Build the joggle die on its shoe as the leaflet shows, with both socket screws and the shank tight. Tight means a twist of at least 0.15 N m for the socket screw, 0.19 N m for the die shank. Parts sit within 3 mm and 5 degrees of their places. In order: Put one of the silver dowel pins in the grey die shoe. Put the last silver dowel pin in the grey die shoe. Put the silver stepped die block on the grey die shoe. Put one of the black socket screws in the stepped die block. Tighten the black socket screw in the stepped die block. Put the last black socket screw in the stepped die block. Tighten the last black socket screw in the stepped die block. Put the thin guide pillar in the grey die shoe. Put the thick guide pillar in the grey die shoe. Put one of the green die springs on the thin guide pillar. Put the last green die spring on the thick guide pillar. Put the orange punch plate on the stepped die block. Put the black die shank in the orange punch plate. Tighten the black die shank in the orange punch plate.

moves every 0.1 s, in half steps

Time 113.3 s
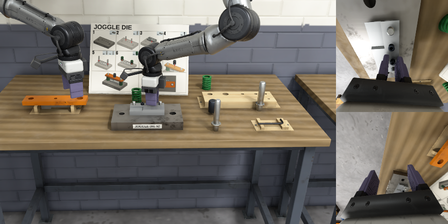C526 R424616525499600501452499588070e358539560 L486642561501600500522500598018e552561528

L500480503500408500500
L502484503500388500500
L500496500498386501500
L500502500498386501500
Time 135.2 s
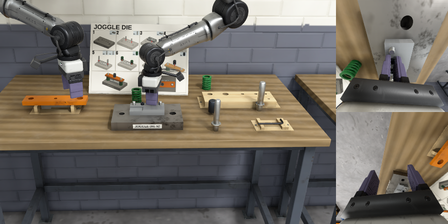C526 R424616525499600501452499588070e358539560 L486642562500600500475500403010e555564592

L503502500500606500500
L502500499500606500500
L502500499500606500500
L502500499500604500500
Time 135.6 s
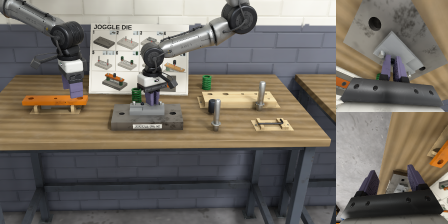C526 R424616525499600501452499588070e358539560 L486643562500600500414500450010e560566577

L502502499500604500500
L500502497500606500500
L500500497500606500500
L500500497498606501500
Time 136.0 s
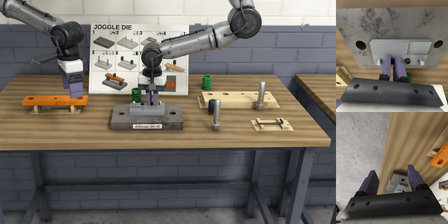C526 R424616525499600501452499588070e358539560 L486643562500600501403500525010e562566561

L500500497498606501500
L500500497500606500500
L500500500500474500500
L499500498
